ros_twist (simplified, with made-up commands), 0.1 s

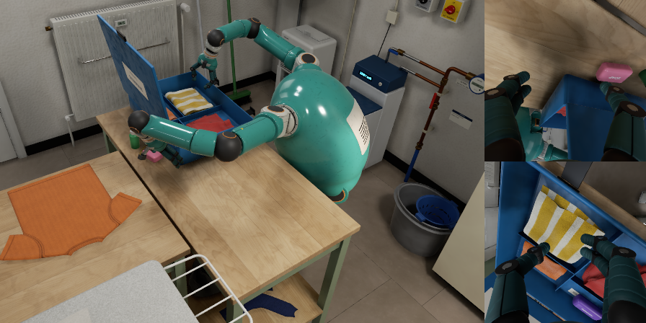R 531 -38 932, 31 0 -95, -95 0 -31, 47, tips 0 -33 146, 12 31 147, -12 31 147. L 434 467 903, -11 -42 -90, 97 -24 -1, 109, tips 0 64 146, 12 -62 147, -12 -62 147. Base. Camera -235 1530 1925, 25 -72 -64, -93 -36 4

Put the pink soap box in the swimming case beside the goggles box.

right_twist: {linear: {x: 0.000, y: 0.000, z: 0.000}, angular: {x: 0.00, y: 0.00, z: 0.00}}
right_gripper: {position: 0.047}
right_thumb: {thumb_x: 0.000, thumb_y: 0.000, thumb_z: 0.000}
right_index: {index_x: 0.000, index_y: 0.000, index_z: 0.000}
right_middle: {middle_x: 0.000, middle_y: 0.000, middle_z: 0.000}
left_twist: {linear: {x: 0.120, y: -0.042, z: -0.047}, angular: {x: -0.38, y: 0.11, z: -0.04}}
left_gripper: {position: 0.103}
left_thumb: {thumb_x: 0.000, thumb_y: -0.014, thumb_z: 0.001}
left_index: {index_x: 0.000, index_y: 0.017, index_z: 0.000}
left_middle: {middle_x: 0.000, middle_y: 0.013, middle_z: 0.000}
cmd_vel: {linear: {x: 0.000, y: 0.000}, angular: {z: 0.00}}
